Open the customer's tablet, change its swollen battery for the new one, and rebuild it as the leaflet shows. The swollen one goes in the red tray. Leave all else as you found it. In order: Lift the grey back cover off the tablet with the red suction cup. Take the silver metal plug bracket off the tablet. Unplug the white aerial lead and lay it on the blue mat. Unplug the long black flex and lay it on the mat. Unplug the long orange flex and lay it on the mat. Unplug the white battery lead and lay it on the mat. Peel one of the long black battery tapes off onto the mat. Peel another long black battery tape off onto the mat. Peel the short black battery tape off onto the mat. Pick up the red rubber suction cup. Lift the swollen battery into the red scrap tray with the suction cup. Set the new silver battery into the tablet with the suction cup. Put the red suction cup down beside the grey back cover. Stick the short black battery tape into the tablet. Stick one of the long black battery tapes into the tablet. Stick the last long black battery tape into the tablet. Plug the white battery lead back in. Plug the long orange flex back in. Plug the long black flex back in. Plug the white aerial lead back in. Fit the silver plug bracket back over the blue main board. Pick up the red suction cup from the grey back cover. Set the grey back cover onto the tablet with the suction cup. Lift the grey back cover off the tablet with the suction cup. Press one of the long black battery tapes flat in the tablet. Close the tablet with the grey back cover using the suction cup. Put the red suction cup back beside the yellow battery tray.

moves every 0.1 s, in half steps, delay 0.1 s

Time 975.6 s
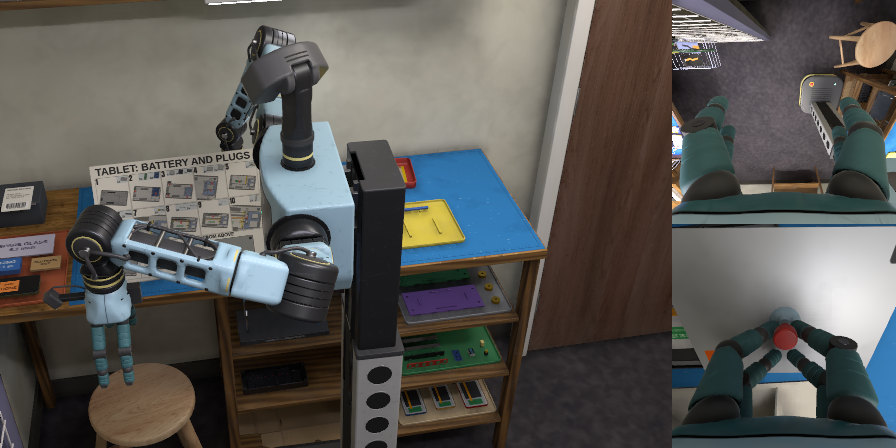C536 R428833745495600502598505517011t519487631i519515632m481511631r481489631e465712725 L421733488499600502484498599112t519566631i519434631m481434631r481566631e492699487

Rt500494500
Rt500499500
Rt500501500i500500499
Ri500499500
Rt500501500
hold
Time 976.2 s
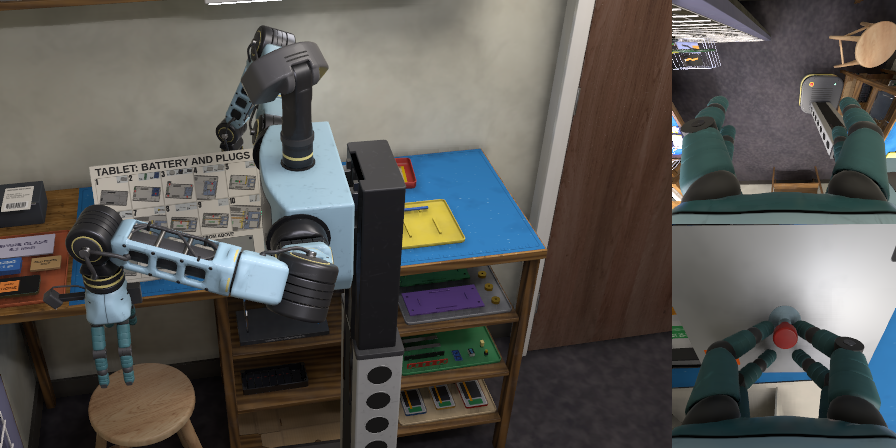C536 R428833745495600502598505517018t519483631i519517631m481517631r481483631e465712725 L421733488499600502484498599112t519566631i519434631m481434631r481566631e492699487

hold
Rt500505500i500496500m500495500r500506500
hold
Rt500505500i500495500m500495500
Rt500505500i500495500m500495500r500506500
Rt500505500i500501500m500495500r500506500
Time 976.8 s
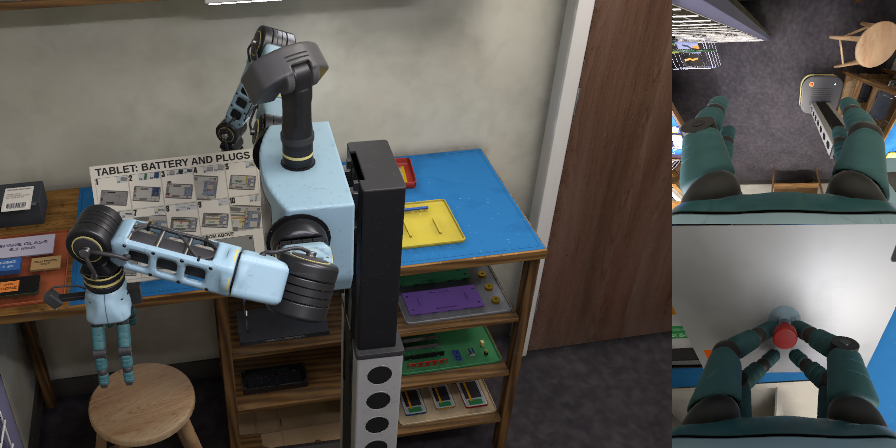C536 R428833745495600502598505517010t519488631i519514631m481512631r481489631e465712725 L421733488499600502484498599112t519566631i519434631m481434631r481566631e492699487

Rt500499500m500495500r500506500
Rm500495500r500505500
Rt500506498i500491497m500494497r500507497
Rt500517493i500476490m500480489r500520488
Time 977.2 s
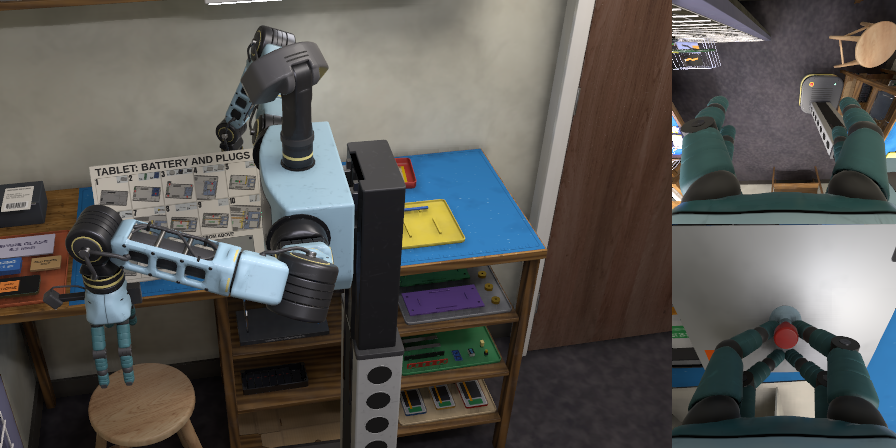C536 R428833745495600502598505517009t519489631i519514631m481508631r481494632e465712725 L421733488499600502484498599112t519566631i519434631m481434631r481566631e492699487

Rt500525487i500465479m500469478r500531477
Rt500525485i500463475m500466475r500533474
Rt500525485m500467475
Ri500463475
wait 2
R503494500
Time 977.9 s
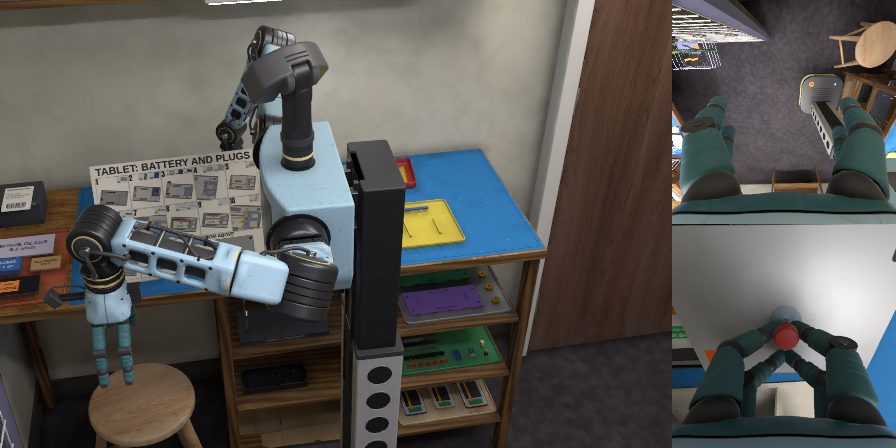C536 R428833745495600502598505517005t519492630i519513631m481506630r481496630e465712725 L421733488499600502484498599112t519566631i519434631m481434631r481566631e492699487

R503492500
R503488500
R503488500
R500486500498500499500
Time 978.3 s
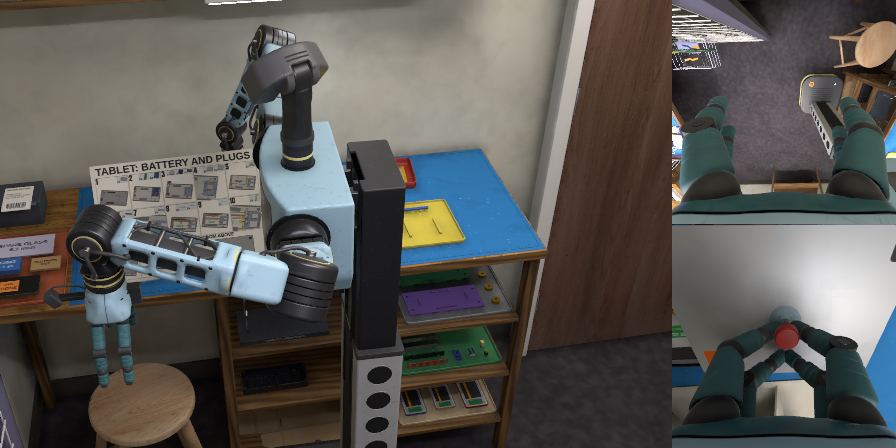C536 R428832745495600502598505517005t519492630i519513631m481506630r481496630e466711725 L421733488500600502484498599112t519566631i519434631m481434631r481566631e492699487

R499486502
R496486502498500496500
R496486502496498495500
R496488502
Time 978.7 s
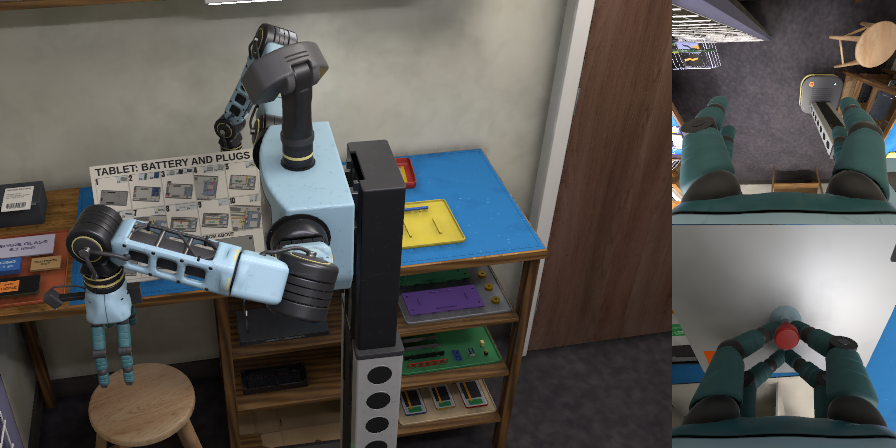C536 R427830745497600500598502517005t519492630i519513631m481506630r481496630e466711725 L421733488499600502484498599112t519566631i519434631m481434631r481566631e492699487

R498490503
R499494502498500499500
hold
hold
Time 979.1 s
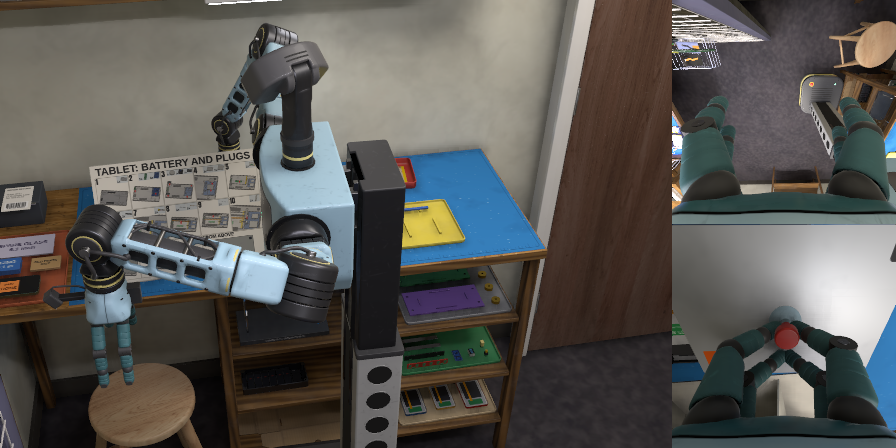C536 R427829746498600499598502518005t519492630i519513631m481506630r481496630e467711725 L421733488499600502484498599112t519566631i519434631m481434631r481566631e492699487

hold
hold
R500498500
R496498499
R491498498501500498500
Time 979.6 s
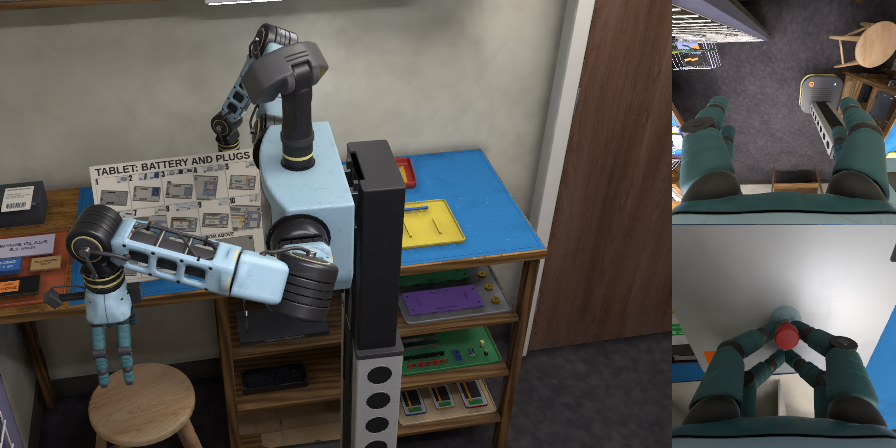C536 R426829746498600499598502518005t519492630i519513631m481506630r481496630e466711725 L421733488499600502484498599112t519566631i519434631m481434631r481566631e492699487

R488498499
R487498497501498498500
R486498499
R486498499
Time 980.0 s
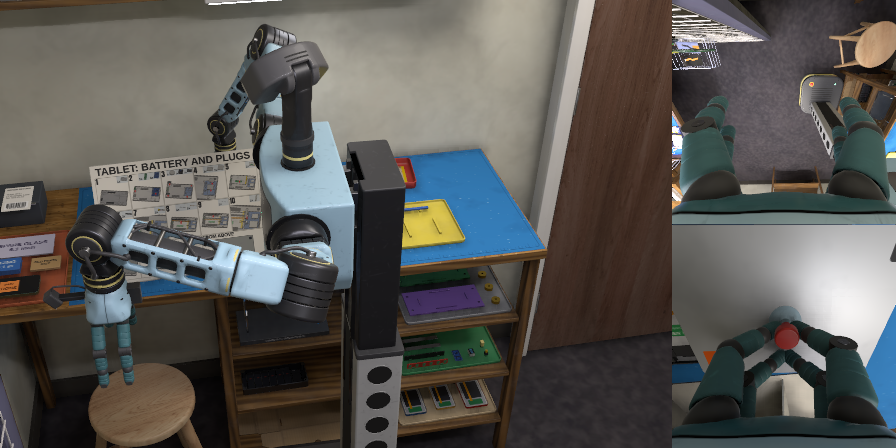C536 R424829746499600499598501518005t519492630i519513631m481506630r481496630e465712725 L421733488499600502484498599112t519566631i519434631m481434631r481566631e492699487

R488498499
R487498497
R487498497501500498500
R487500497
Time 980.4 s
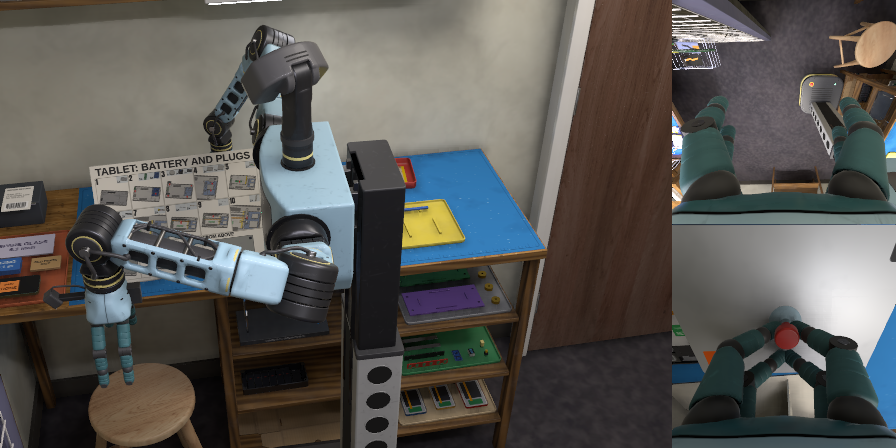C536 R421829745500600500598500519005t519492630i519513631m481506630r481496630e464713725 L421733488499600502484498599112t519566631i519434631m481434631r481566631e492699487

R488500499
R488500499500498500500
R487498497
R487498497500498500500
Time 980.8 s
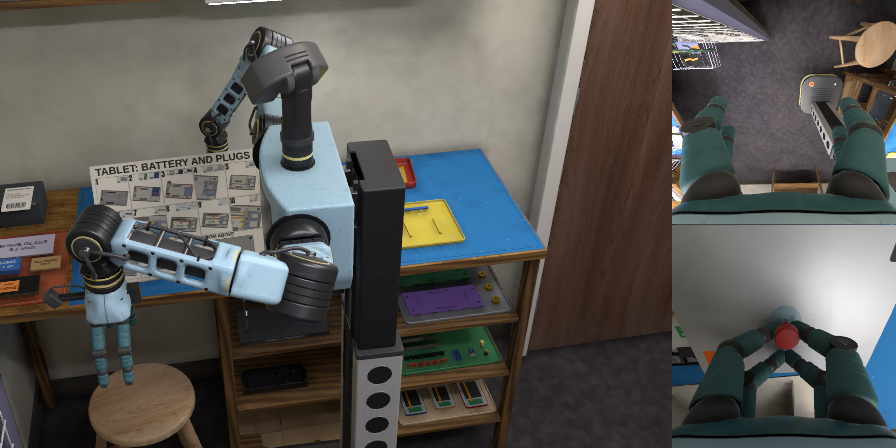C536 R419829745500600500598500519005t519492630i519513631m481506630r481496630e463714726 L421733488499600502484498599112t519566631i519434631m481434631r481566631e492699487

R486498499
R487498497
R487498497501500498500t500523486i500462473
R487498497
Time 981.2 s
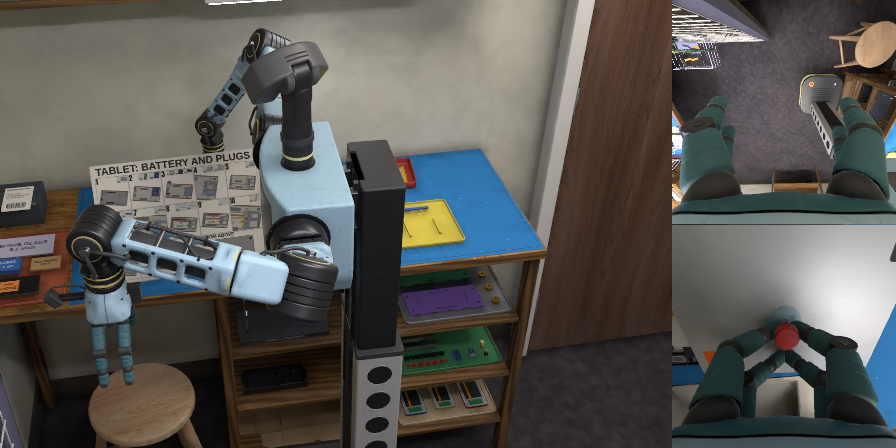C536 R416829745501600500598499520005t519492630i519513631m481506630r481496630e462715726 L421733488499600502484498599112t519566631i519434631m481434631r481566631e492699487

R487500497501498498500
R487498497
R487498497
R486498499
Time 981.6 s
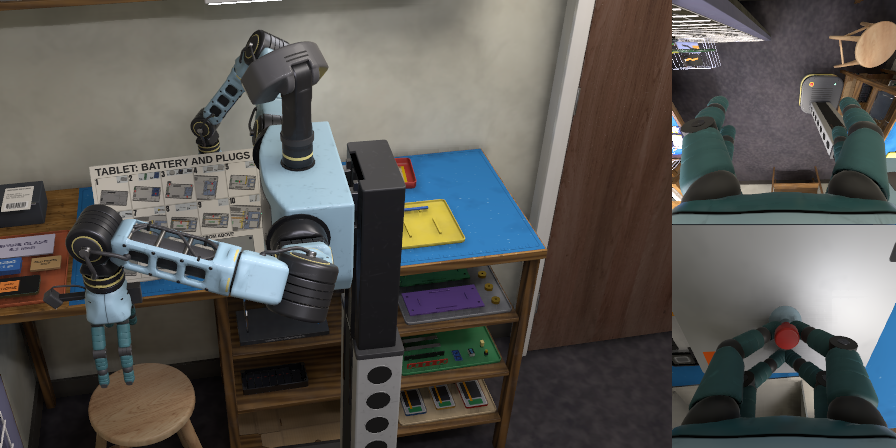C536 R414829745502600500598498521005t519492630i519513631m481506630r481496630e461716726 L421733488499600502484498599112t519566631i519434631m481434631r481566631e492699487

R486498499
R487498497
R487498497501498498500
R487498497
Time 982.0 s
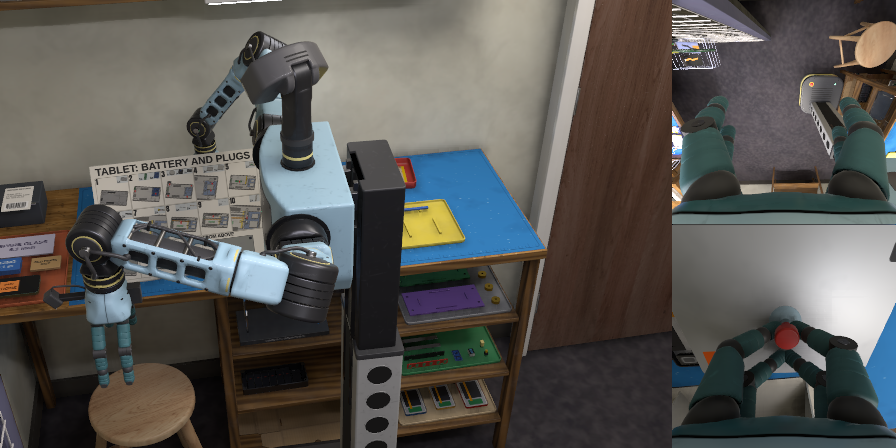C536 R411829745502600500598498521005t519492630i519513631m481506630r481496630e461718727 L421733488499600502484498599112t519566631i519434631m481434631r481566631e492699487

R487498497
R490498497
R488498496
R488500496
